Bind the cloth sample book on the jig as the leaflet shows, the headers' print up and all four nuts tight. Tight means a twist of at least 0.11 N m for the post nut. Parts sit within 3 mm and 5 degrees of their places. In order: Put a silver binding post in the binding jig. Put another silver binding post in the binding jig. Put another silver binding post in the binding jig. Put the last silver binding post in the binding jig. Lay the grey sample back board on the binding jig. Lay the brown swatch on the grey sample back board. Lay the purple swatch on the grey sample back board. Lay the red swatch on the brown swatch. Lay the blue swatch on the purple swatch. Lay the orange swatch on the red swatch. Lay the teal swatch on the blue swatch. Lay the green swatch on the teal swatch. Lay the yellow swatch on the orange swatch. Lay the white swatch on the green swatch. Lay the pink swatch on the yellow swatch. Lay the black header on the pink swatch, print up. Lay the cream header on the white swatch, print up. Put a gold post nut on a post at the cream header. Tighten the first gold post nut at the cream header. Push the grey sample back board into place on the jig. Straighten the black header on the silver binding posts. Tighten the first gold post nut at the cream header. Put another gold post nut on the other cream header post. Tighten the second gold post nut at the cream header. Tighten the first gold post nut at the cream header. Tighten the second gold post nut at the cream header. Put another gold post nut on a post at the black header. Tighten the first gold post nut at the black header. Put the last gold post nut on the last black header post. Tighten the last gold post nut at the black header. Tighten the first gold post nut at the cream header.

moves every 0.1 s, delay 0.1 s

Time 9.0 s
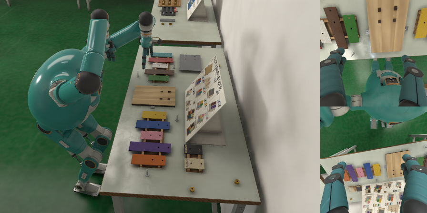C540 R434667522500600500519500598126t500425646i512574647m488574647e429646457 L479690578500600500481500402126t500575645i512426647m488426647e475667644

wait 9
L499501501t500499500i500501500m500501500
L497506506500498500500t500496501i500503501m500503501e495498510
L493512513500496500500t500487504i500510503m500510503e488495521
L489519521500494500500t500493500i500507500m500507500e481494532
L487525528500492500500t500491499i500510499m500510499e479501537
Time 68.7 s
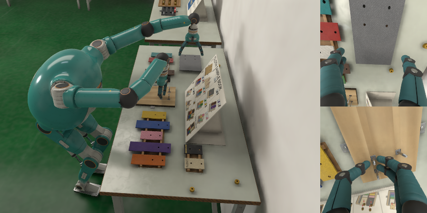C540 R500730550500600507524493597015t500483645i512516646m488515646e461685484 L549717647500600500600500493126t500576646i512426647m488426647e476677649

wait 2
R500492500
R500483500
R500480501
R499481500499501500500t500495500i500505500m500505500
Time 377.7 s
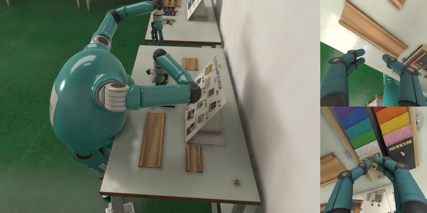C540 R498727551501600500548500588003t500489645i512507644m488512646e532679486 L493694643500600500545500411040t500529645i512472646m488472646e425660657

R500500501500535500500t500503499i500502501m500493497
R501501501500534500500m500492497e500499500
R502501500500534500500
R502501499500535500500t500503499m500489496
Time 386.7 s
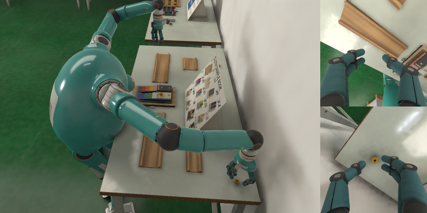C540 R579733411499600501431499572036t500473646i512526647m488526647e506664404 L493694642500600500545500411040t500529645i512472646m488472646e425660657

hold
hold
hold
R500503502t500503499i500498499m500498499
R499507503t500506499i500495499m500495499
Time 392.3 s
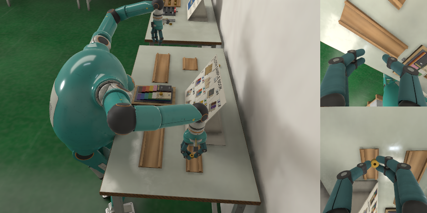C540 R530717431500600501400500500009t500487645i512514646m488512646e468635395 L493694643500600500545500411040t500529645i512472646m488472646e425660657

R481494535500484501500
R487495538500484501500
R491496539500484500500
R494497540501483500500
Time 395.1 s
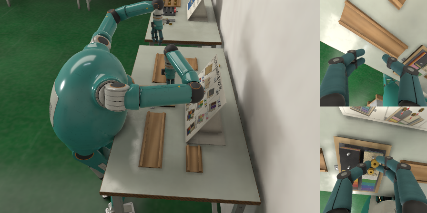C540 R510721550499600499515499401008t500487645i512513646m488512646e533674480 L493694643500600500545500411040t500529645i512472646m488472646e425660657

R500506500
R499503500500500500500
R500501500
hold
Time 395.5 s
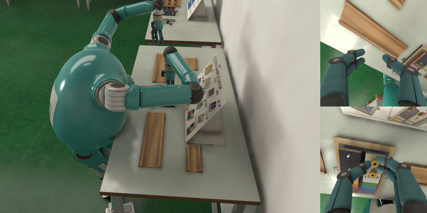C540 R510724551500600500515500401008t500487645i512513646m488512646e533676481 L493694642500600500545500411040t500529645i512472646m488472646e425660657

hold
hold
R500501499
R501502498
R502503499
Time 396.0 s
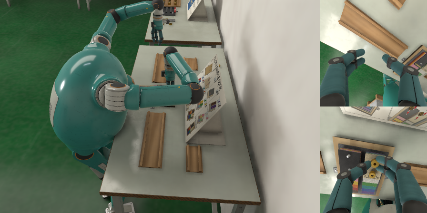C540 R510724551500600500515500401008t500487645i512513646m488512646e533676480 L493694643500600500545500411040t500529645i512472646m488472646e425660657

R501502500
R500501500
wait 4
R500501500
hold
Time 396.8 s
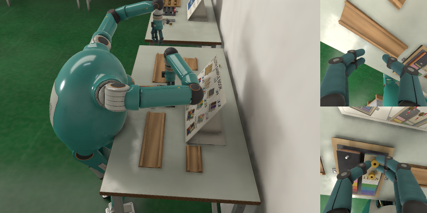C540 R511725550500600500515500401008t500487645i512513646m488512646e533676480 L493694643500600500545500411040t500529645i512472646m488472646e425660657

hold
hold
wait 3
R499501500
hold
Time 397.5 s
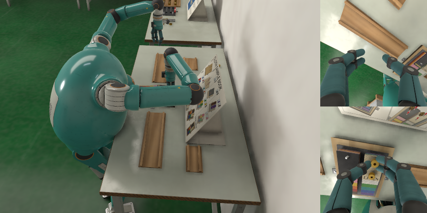C540 R511725550500600500515500401008t500487645i512513646m488512646e533676480 L493694643500600500545500411040t500529645i512472646m488472646e425660657

R500502500
hold
R500503500
hold
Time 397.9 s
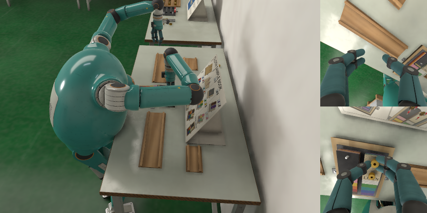C540 R511725550500600500515500401008t500487645i512513646m488512645e533677480 L493694643500600500545500411040t500529645i512472646m488472646e425660657

R500503500
R500504500
hold
hold
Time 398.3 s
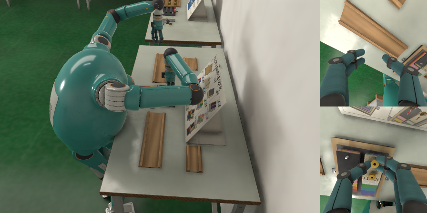C540 R511726550500600500515500401008t500487645i512513646m488511645e533677480 L493694642500600500545500411040t500529645i512472646m488472646e425660657

hold
hold
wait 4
R500502499
R500501499
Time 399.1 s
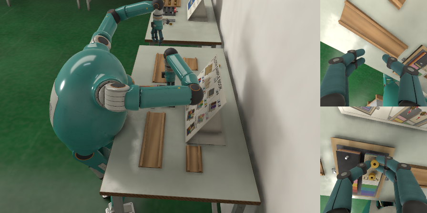C540 R511726550500600500515500401008t500487645i512513646m488511645e533677480 L493694642500600500545500411040t500529645i512472646m488472646e425660657

R500500499
hold
R501501499
hold
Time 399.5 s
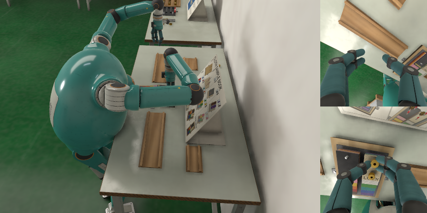C540 R511725550500600500515500401008t500487645i512513646m488511645e533677480 L493694643500600500545500411040t500529645i512472646m488472646e425660657

hold
hold
hold
hold
R500500501
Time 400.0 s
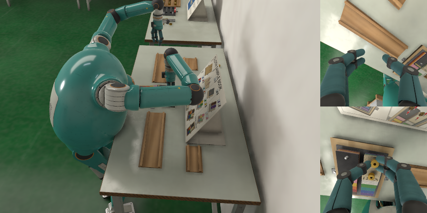C540 R511725550500600500515500401008t500487645i512513646m488511645e533677480 L493694643500600500545500411040t500529645i512472646m488472646e425660657

hold
Rt500509495i500493498
hold
hold
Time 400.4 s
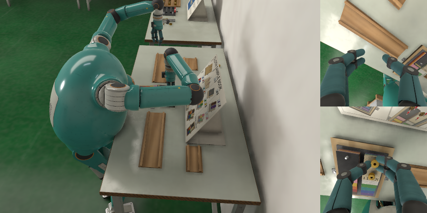C540 R511725550500600500515500401008t500487645i512514646m488512646e533677480 L493694643500600500545500411040t500529645i512472646m488472646e425660657

hold
hold
R499500501
hold
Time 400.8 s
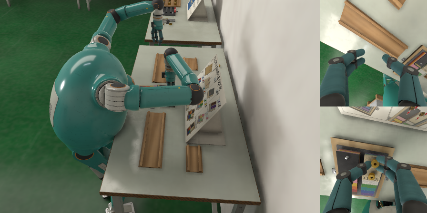C540 R511725550500600500515500401008t500488644i512514646m488512646e533677480 L493694643500600500545500411040t500529645i512472646m488472646e425660657

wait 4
Rt500508497i500492497
hold
hold
hold
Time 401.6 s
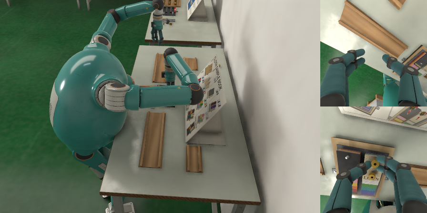C540 R510725551500600500515500401008t500488644i512514646m488512646e533677480 L493694643500600500545500411040t500529645i512472646m488472646e425660657

R500499500
hold
hold
hold
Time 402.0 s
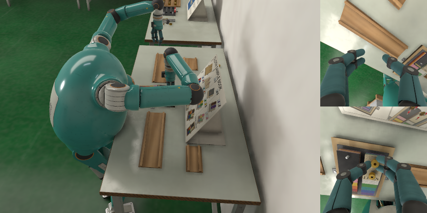C540 R510725551500600500515500401008t500487644i512514646m488512646e533676480 L493694643500600500545500411040t500529645i512472646m488472646e425660657

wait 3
R500501500
R500502500
R500502500
R500502500
hold
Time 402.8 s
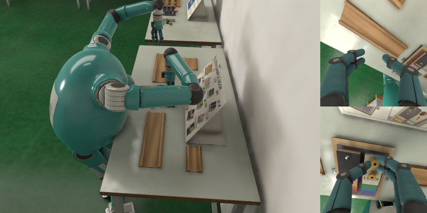C540 R511726551500600500515500401008t500487644i512514646m488512646e533677480 L493694643500600500545500411040t500529645i512472646m488472646e425660657

R500502500
hold
hold
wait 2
R500501500
